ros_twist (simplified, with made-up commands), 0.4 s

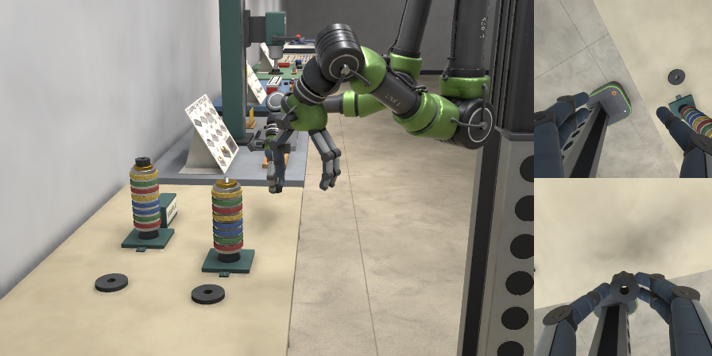R 478 -236 121, 0 0 -100, -16 -99 0, 31, tips 0 -24 145, 12 24 147, -12 24 147. L 381 356 332, 0 -1 -100, 84 -55 0, 90, tips 0 54 145, 12 -53 146, -12 -53 147. Base. Camera 355 1358 631, 9 -95 -29, -100 -9 -1

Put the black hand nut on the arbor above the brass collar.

right_twist: {linear: {x: 0.069, y: 0.139, z: 0.151}, angular: {x: 0.01, y: 0.02, z: 0.26}}
right_gripper: {position: 0.016}
right_thumb: {thumb_x: 0.000, thumb_y: 0.000, thumb_z: 0.000}
right_index: {index_x: 0.000, index_y: 0.000, index_z: 0.000}
right_middle: {middle_x: 0.000, middle_y: 0.000, middle_z: 0.000}
left_twist: {linear: {x: 0.000, y: 0.000, z: 0.000}, angular: {x: 0.00, y: 0.00, z: 0.00}}
left_gripper: {position: 0.089}
left_thumb: {thumb_x: 0.000, thumb_y: 0.000, thumb_z: 0.000}
left_index: {index_x: 0.000, index_y: 0.000, index_z: 0.000}
left_middle: {middle_x: 0.000, middle_y: 0.000, middle_z: 0.000}
cmd_vel: {linear: {x: 0.000, y: 0.000}, angular: {z: 0.000}}
